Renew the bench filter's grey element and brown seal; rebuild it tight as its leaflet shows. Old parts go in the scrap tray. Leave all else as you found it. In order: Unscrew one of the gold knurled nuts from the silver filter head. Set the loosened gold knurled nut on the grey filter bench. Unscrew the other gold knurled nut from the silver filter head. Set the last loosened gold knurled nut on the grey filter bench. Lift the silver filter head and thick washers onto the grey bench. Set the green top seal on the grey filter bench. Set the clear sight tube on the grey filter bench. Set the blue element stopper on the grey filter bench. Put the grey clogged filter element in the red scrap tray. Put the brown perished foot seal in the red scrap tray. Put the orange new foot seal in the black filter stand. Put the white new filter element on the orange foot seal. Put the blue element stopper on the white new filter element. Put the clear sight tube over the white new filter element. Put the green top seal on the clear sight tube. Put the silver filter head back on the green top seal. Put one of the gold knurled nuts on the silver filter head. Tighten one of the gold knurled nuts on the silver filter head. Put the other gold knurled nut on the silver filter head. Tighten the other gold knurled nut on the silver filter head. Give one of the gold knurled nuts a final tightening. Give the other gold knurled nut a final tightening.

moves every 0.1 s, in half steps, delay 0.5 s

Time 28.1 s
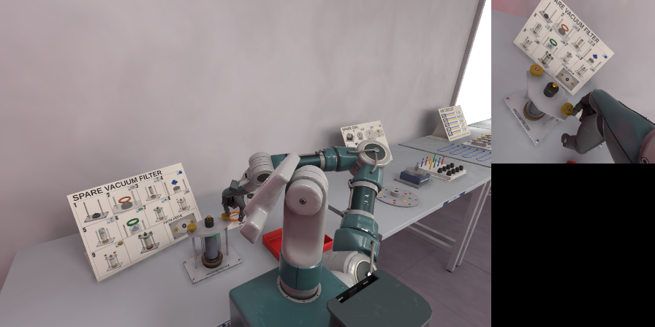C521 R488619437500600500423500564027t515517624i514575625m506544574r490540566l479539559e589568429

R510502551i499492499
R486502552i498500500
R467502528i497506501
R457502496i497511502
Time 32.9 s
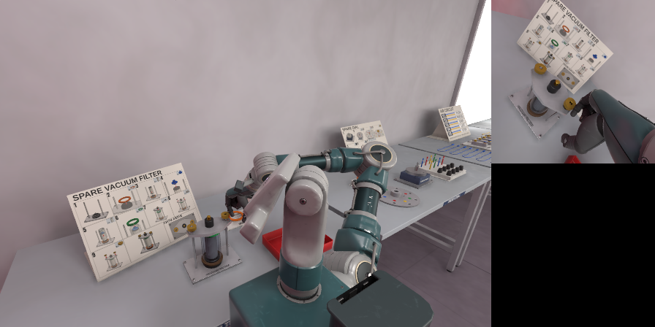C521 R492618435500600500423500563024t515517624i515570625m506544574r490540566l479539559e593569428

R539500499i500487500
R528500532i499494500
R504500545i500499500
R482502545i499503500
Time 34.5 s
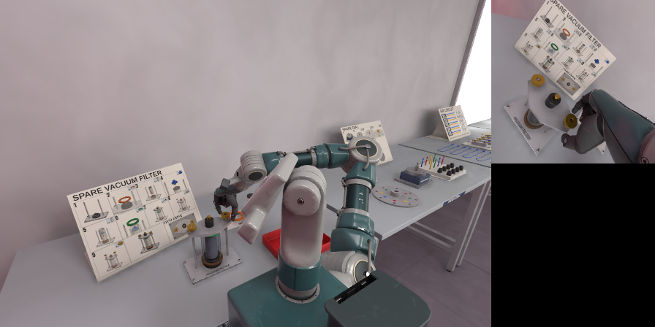C521 R483617436500600500422500563028t515517624i515577625m506544574r490540566l479539559e585565430

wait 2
Rt500505500i500496500
hold
Ri500496500
Rt500504500i500496500
Rt500504500i500496500
Rt500504500
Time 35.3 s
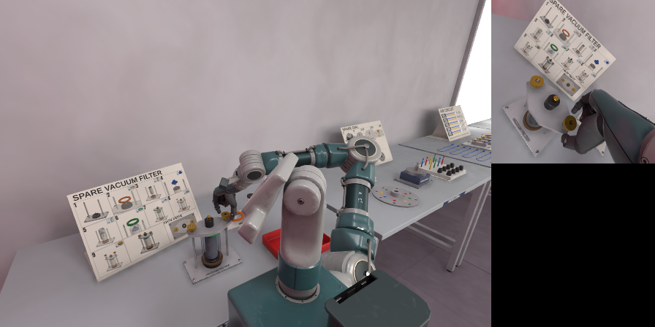C521 R482617437500600500422500563028t515517624i515577625m506544574r490540566l479539559e584565430

Rt500504500i500496500
Rt500504500
Rt500504500i500496500
Rt500503499i500497499
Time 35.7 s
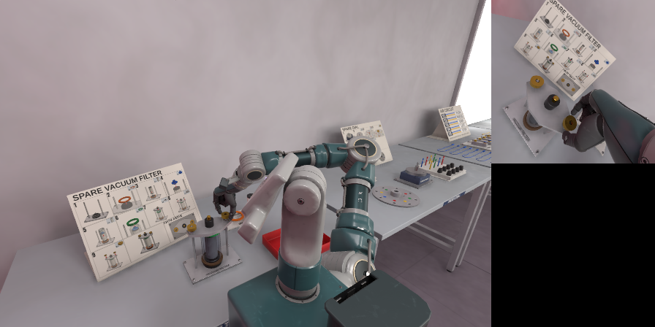C521 R482617437500600500422500563020t515523624i515571625m506544574r490540566l479539559e584565430

Rt501509498i501491498m500500498r500500498l500501498
Rt501516496i502485496m500500497r500500497l501500497
R499494496t501517495i502485496m500500497
R499482496t501517495i502484496m500500497r500500497l501501497
R504472499t502517495m500500497r500500497l501500497
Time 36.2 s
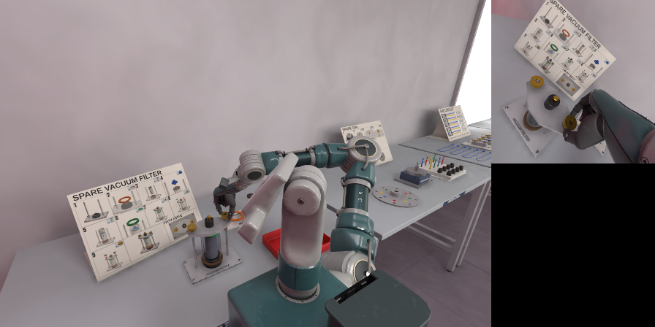C521 R482617437500600500422500563015t515526625i515568625m506544574r490540566l479539559e584565430

R511472503i502483495m500500497
R524484510500502500500t502514496i502484495m500500497r500500497l500500498
R540506516500506500500t502516496i502483495m500500497l500500498e540516493
R550532521500510500500t502514496i501486496m500500497r500501497
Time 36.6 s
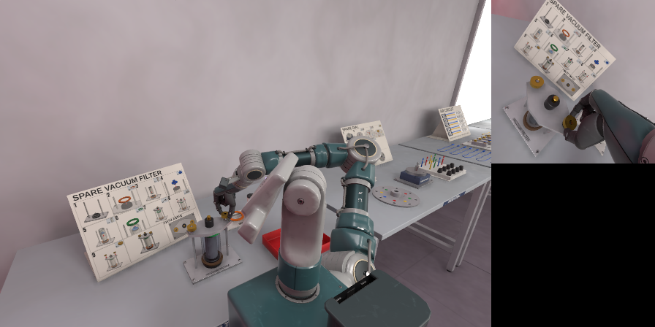C521 R482616437500600500422500563012t515528624i516567625m506544571r490540563l479539557e584565430

R552556522502516499500t502509498i501491498m500500497l500501498
R543578519501520498500t502507498i501493498m500500497
R530592510499524498500m500501498r499501499
R518598503500524500500t501509498i501491498l500501499e498524515
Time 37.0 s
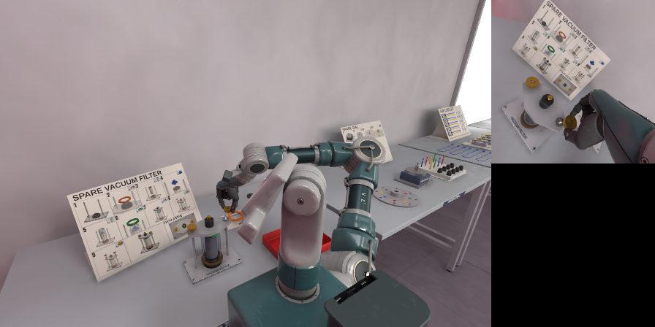C521 R486612438500600500423500564012t515528624i516567625m506544568r490540560l479539554e587566429

R510600499500524500500t501512497i501489497r500502499
R505596496500520500500t501510498i501491498e480538531
R503590495500516500500t501508499i501493499l500501500e478544533
R503576495502512499500
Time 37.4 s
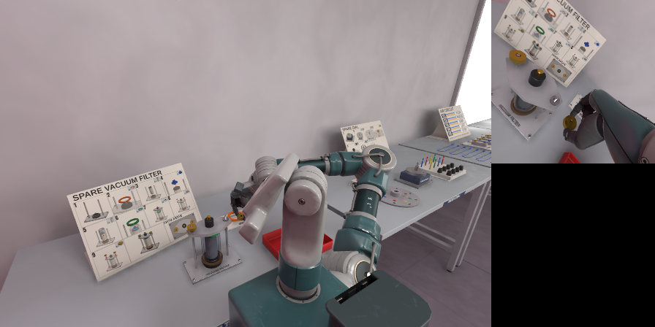C521 R496626443500600500432500573013t515527624i516567625m507544564r490541557l479540552e596572429

R501560496502506499500
R501542496t500507498
R499526496500502500500
R499514498e500518506
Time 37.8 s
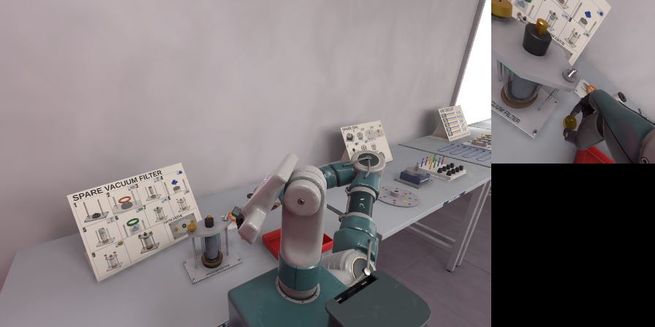C521 R498647444500600500444500583014t515527624i515567625m507545563r490542556l478541551e593578434

R499506498
Rt502509498i501492498
Rt502511497i501490497
Rt502512497i501489497
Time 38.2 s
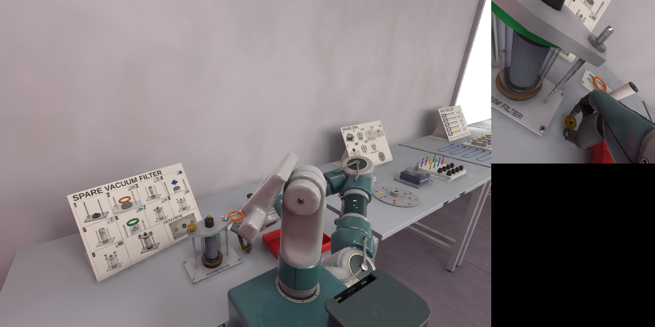C521 R498659444500600500448500585014t515528625i516568626m507545563r490543556l478542551e589584439

R499498498500500500500t501513497i501488497
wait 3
Rt501508498i501493498
Rt500501500i500499500
Rt500499500i500501500
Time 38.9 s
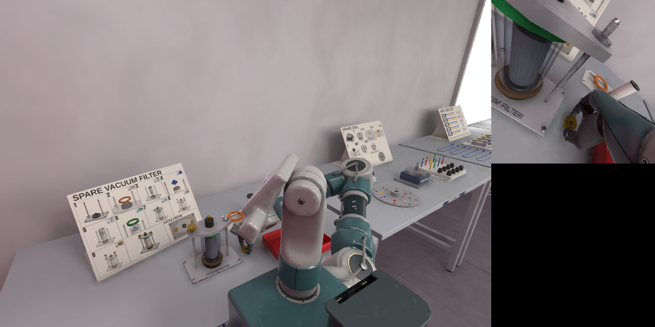C521 R498660444500600500449500586013t515527624i515567625m507545563r490543556l478542551e589586439

Rt500498500i500501500
Rt500498500i500502500
Rt500497500i500502500
R499500496t500492500i500507500m500499503r500499502l500499502
Rm500499507r500497503l501498503
Rm500498507r500498506l501498506
Rm500500506r500499504l500499503
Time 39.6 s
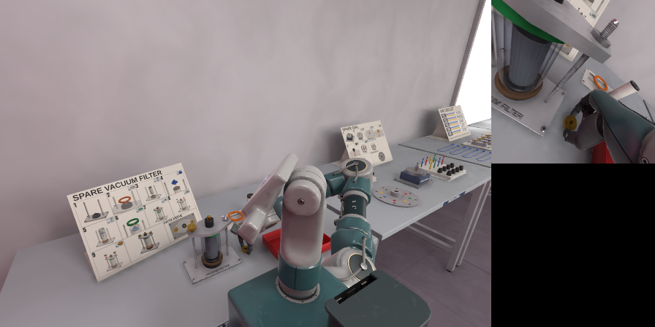C521 R498660444500600500449500586016t515525624i515569625m507545563r490543556l478542551e589586439

Rm500500505r500500503
Rr500500502l500500502
R499494498
R499478498r500500502
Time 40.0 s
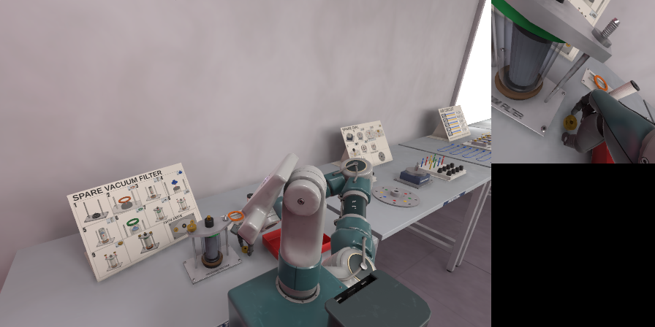C521 R498660444500600500449500586026t515519624i515575625m507544568r490541559l478540553e589586439

R499454496499504498500r500500502l500500502
R499428490499514498500r500500502
R498410484500522500500e492448479
R494400479500530500500l501499501e481436476
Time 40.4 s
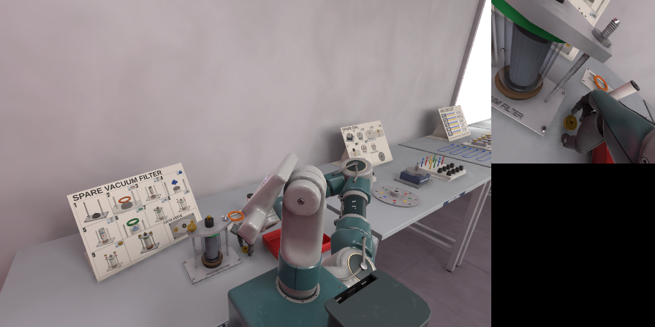C521 R498660444500600500449500586027t515517624i515576625m507543574r490540563l478540557e589586439

R488396474500536500500e466432474
R480402474499538498500e453432474
R470410475499540498500e442432473
R462418478499540498500
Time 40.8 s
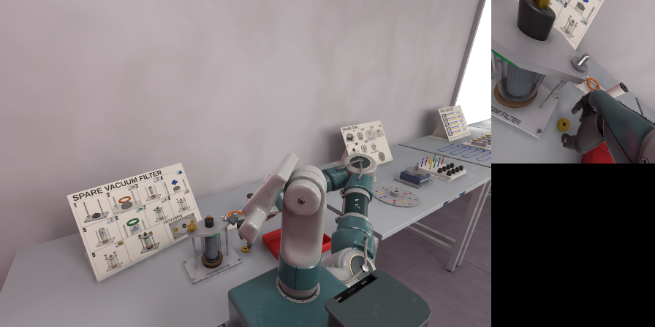C521 R498649443500600500455500589027t515517624i515576625m507543574r490540565l478540559e589582438

R454424478501540498500
R446430478502538499500
R437438475500538500500
R427450471500538500500e397460461
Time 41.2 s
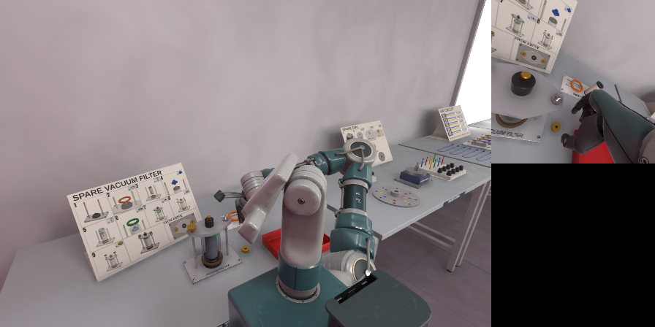C521 R496627438500600500479500598027t515517624i515576625m507543574r490540566l479539560e583568432

R417466465500538500500e385468456
R409488458500538500500e377484456
R408510456500536500500e378500460
R419530459500528500500e393512466
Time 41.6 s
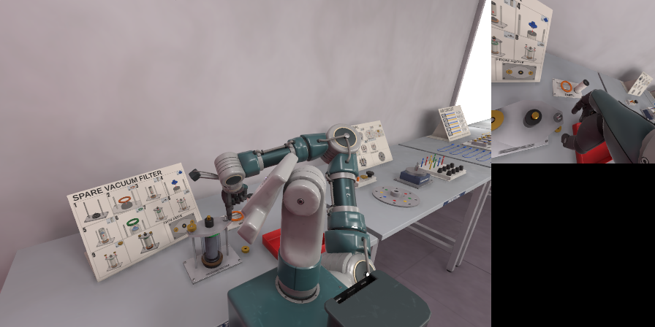C521 R485612434500600500508500600027t515517624i515576625m507543574r490540566l479539560e566555426

R441542467500520500500
R469546480500512500500
R490542493
R499534498501502502500
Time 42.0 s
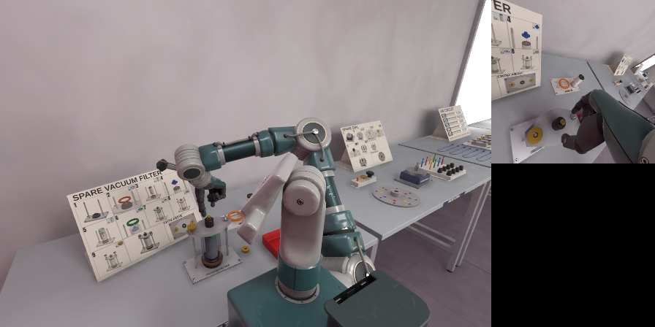C521 R467606426500600500536500593027t515517624i515576625m507543574r490540566l479539560e543548417

R501522498
R501510496
R499504498
hold
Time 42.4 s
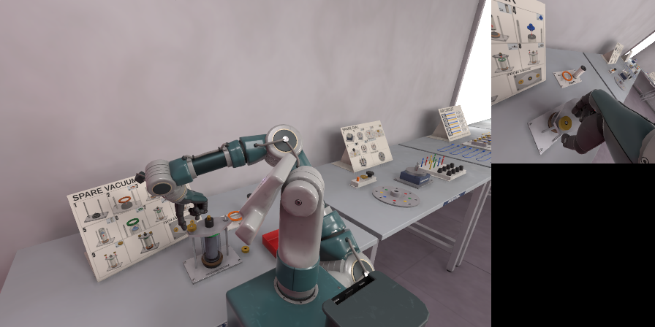C521 R456615421501600500548500588027t515517624i515576625m507543574r490540566l479539560e525551412

hold
hold
hold
hold
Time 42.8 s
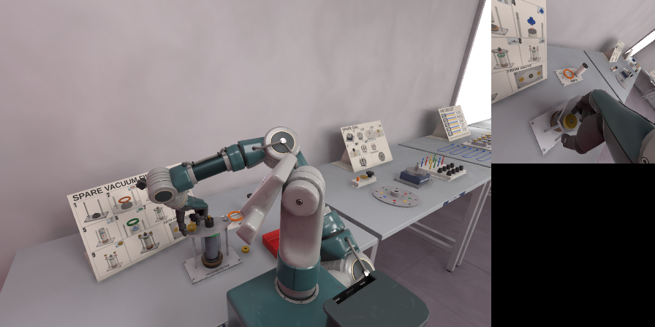C521 R456619421500600500548500587027t515517624i515576625m507543574r490540566l479539560e523553413

hold
R501498498
hold
R501500498
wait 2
R501498496t500505500i500496500
R501496496i500495500
R501496496t500505500i500495500
Rt500504500i500495500
Rt500504500i500495500
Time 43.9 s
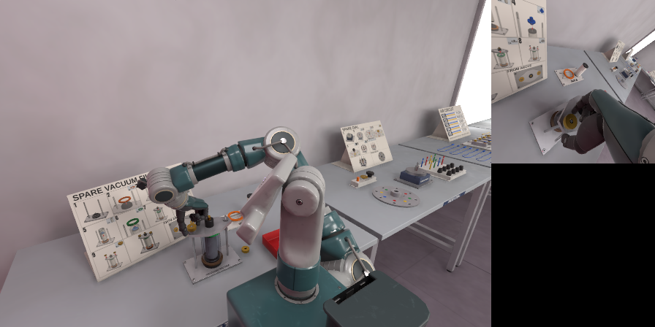C521 R456619421500600500548500588027t515517624i515576625m507543574r490540566l479539560e523553414

Rt500504500i500495500
Rt500504500i501500500
Rt500504500i500501500
Rt500505500
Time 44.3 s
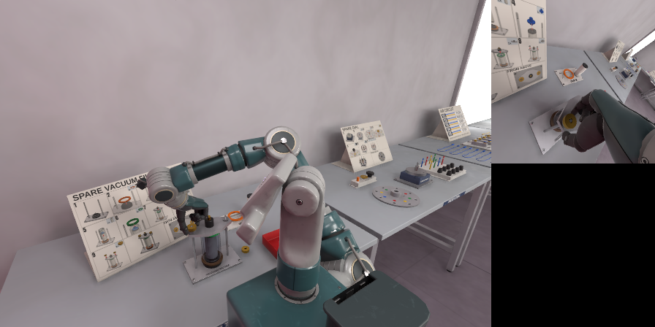C521 R457619421500600500548500588020t515522624i515572625m507543574r490540566l479539560e524553413

Rt500505500
Rt501508498i501491498
Rt502521493i503476493m500500497r500500498l500500498
Rt503525490i504472490r500500497l501500497
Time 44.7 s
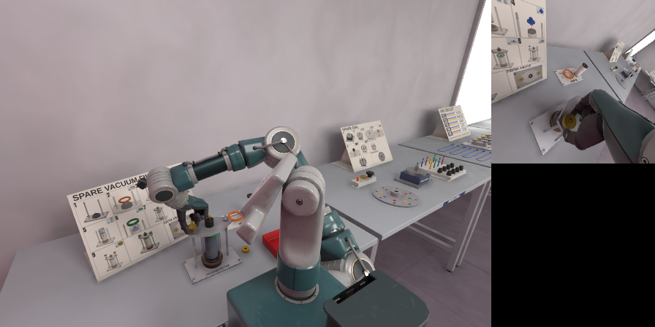C521 R457619421500600500548500588015t515527625i515570626m507543574r490540566l479539560e524553413

Rt503525490m500500497
Rt503527489i505472490m500500497r500500497l501500497
Rt504532486i506467487m500500497r500500497
Rt505537482i507463483m500500497l500500497
Rt506542478i508458478m500500497r499500497
Rt507546474i509455474m500500497l500500498
Rt509550468i511451468m500500497r500501497l500501498
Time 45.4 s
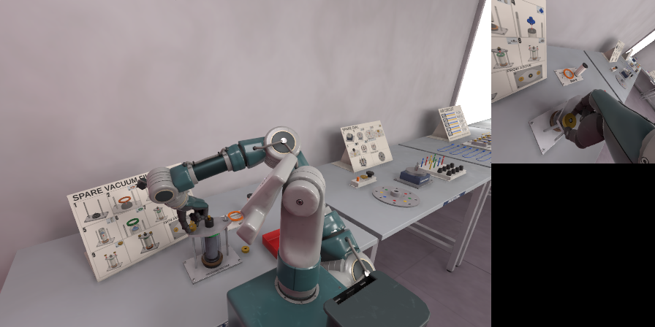C521 R457619420500600500548500588010t515531624i515568625m507544571r491540563l480539557e524553413

Rt509550467i512449467m500500497r500501498
R500498500500496500500t509550468m500501498
R501498502500492500500t509548469m500501498r500501499l500501499
R501498504500484500500
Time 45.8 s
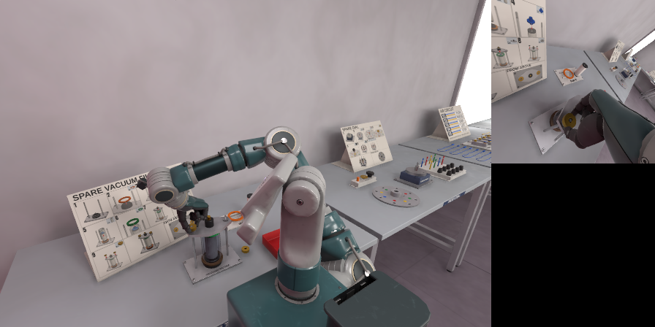C521 R457619420500600500548500588009t515531624i515567625m507544567r490540560l479539554e524553413

R501498504500478500500t508546470i512446467r500501499l500501499
R501498504501470502500
R501498504501462502500
R501498504502454501500t505546470r499501499l500501499e538496516
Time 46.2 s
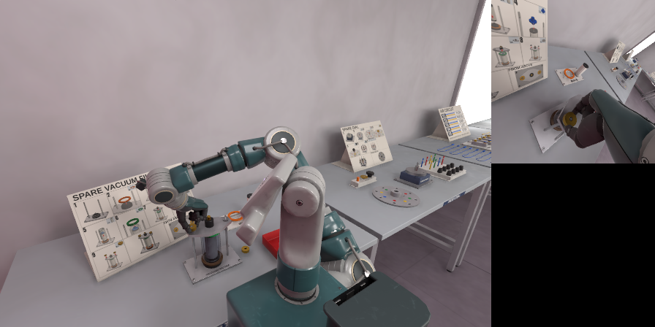C521 R457619420500600499547500589008t515534623i514570625m507544564r490541557l479540552e524553413

R499498504502446501500
R497498505501434502500
R495498505499424502500t498545471i512446466r500501500e565516544
R495498504501418502500
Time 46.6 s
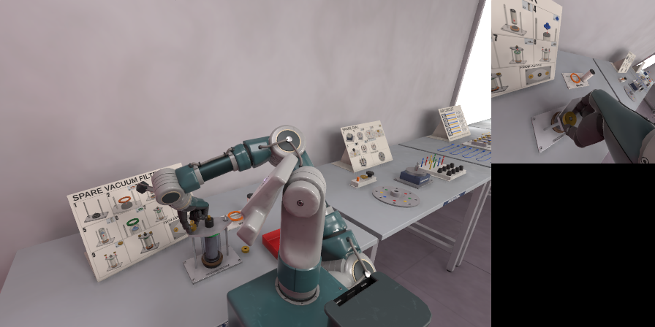C521 R457619420500600499530501595008t519534623i514570625m507545563r490542556l478541551e527553415

R494498502501414502500
R496496501501418502500e570540549
R499496502501430502500
R498496501501450502500
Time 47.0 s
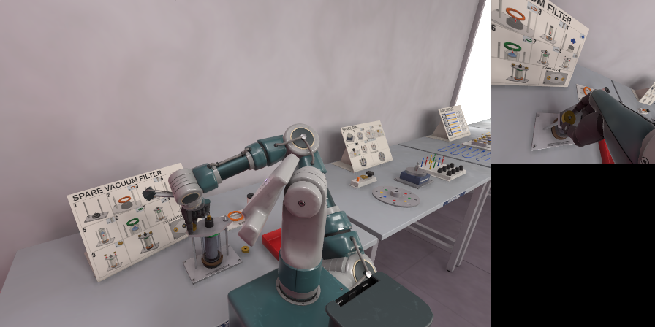C521 R458619420501600500489500599007t523535623i514570624m507545563r490542556l478542551e536553420

R498496499501470502500
R498496499501486502500
hold
hold
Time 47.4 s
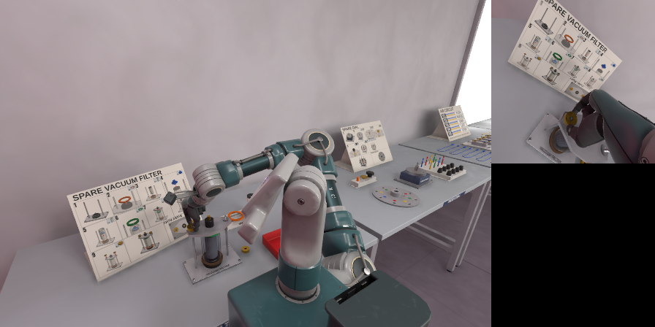C521 R458619421501600500436501577007t512536623i515572624m507545563r490543556l478542550e550560430

R499500496
Rt511543473
hold
hold
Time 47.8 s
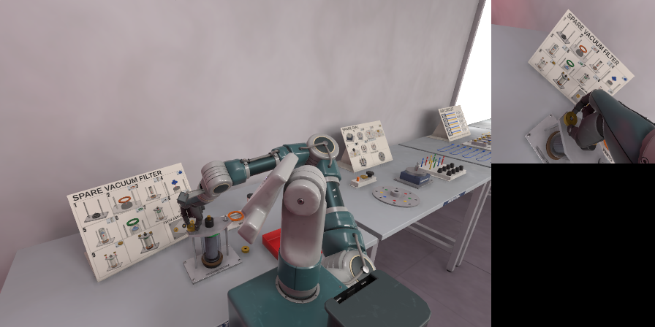C521 R458619421500600500422500563006t511537622i515572624m507545563r490543556l478542550e555564434

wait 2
Rt512542473
hold
Rt512541475i511445469
Rt505522491i504470491
Rt499500500i500500501
Rt499499500i500501500
Ri501503499
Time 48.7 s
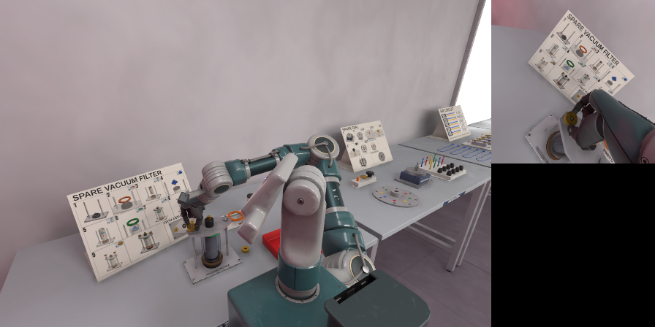C521 R458619421500600500422500563006t511537622i515572624m507545563r490543556l478542550e555565434

Rt500500499i500502499
Rt500498499i500502500
Rt502486500i500508501m500499505r500499502l500499501
Rt504482501m500499506r500498506l501498505
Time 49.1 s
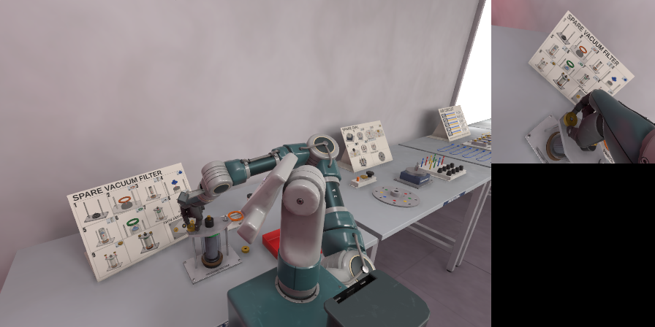C521 R458619421500600500422500563009t511534623i514573625m507545563r490543556l478542550e555565434

Rt504486502i501505501m499500507r500499505l500498504
Ri501500500m499500506r500499503l501498506
R504500493t501499501i500497500m500500505r500498504
R513500488i500496500m500500504l501500504
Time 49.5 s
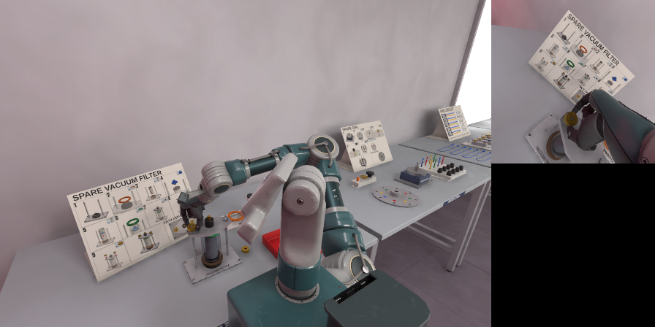C521 R458619421500600500422500563012t510533622i514576624m507545563r490543556l478542550e555565434

R515498471i500496500l500500502
R511498451i500496500m500500501r500500502
R516500448i501490500l500500501
R532500460i501483500r500501501
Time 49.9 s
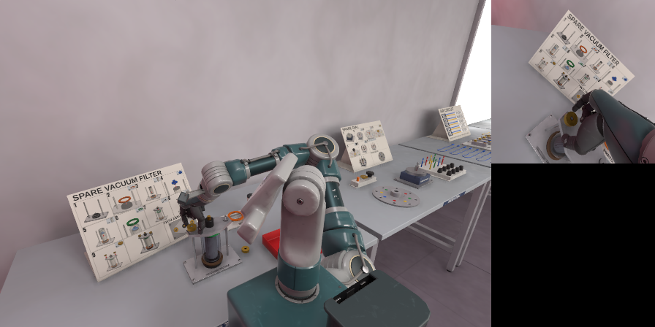C521 R458619421500600500422500563031t514517624i515582625m506544571r490541561l478539556e555565434

R542500494i500478500r500501501
R534500532i499483499
R508500550i499496500e524516510
R482500547i499504500e502510508
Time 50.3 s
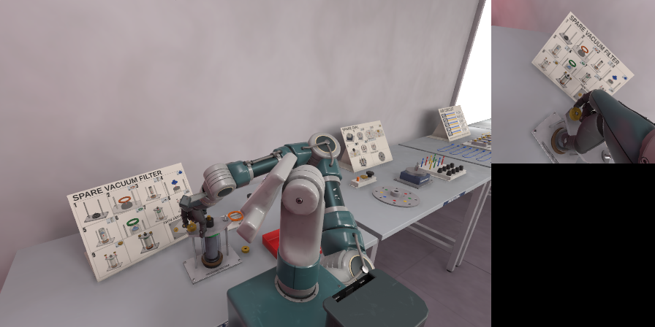C521 R460619415499600500423499563035t515517624i514591625m506544574r490539565l478539559e556563434

R467500522i499507501
R462500492i500508501
R473498464i501507500
R490498443500498500500
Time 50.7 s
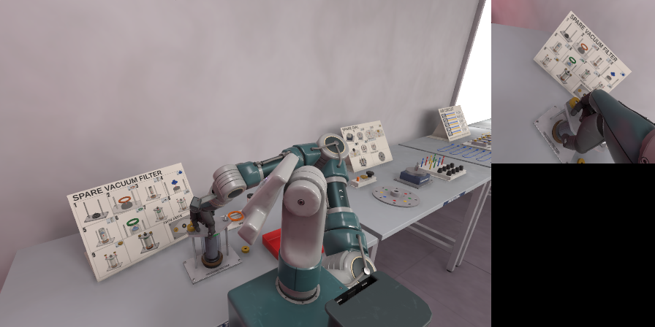C521 R467619416499600500422499563024t515517624i516569625m506544574r490540566l478539560e562564434

R511498443i503495500
R532498458i503486500
R541500492i501482500
R536500531i499484499e541512507
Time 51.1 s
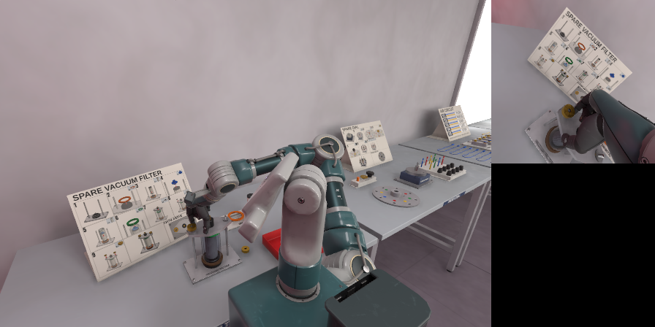C521 R461619421500600500423500564029t515518624i513579626m506544574r490540566l478539560e559565435

R510500551i499492500
R485502550
R467502524i499502501
R460500493i498508501
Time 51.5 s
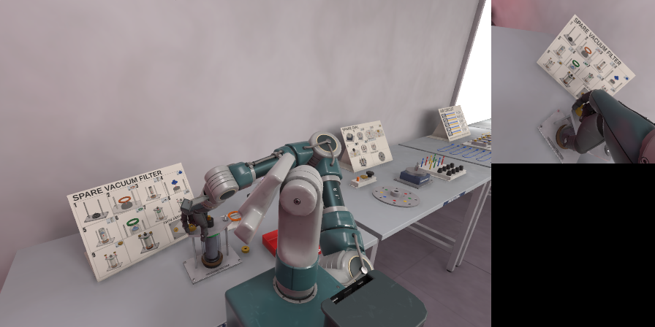C521 R463619411500600500422500562030t515517624i517582625m506544574r490540566l479539560e557562433

R471498463i498508501
R486498437i500507500
R509500437i502497500
R533500455i503486500
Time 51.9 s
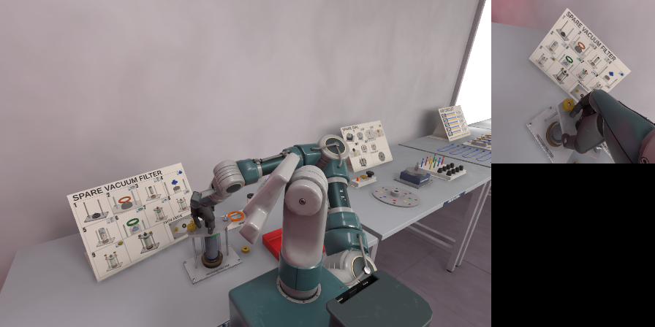C521 R465619421500600500422500563022t515518624i516566624m506544574r490540566l479539560e563565435

R543498492i502480500e538502502
R535500529i500483499e541510507
R510500551i499493499
R485502550
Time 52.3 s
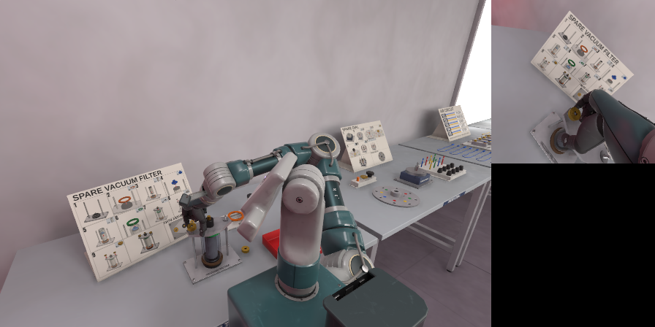C521 R460619416500600500423500563035t515518624i512591625m506544574r490540566l479539560e556563434

R467502524i499502500
R462500490i499504501
R472496462i499505501
R488496437i501504501
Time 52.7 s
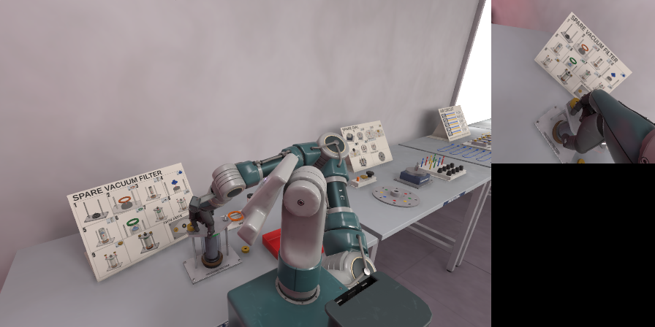C521 R467619416500600500422500563024t515517624i516570625m506544574r490540566l479539560e562563433

R509498437
R532500453i504485500
R543498492i501480499e538502502
R536498531i500485498e542512509
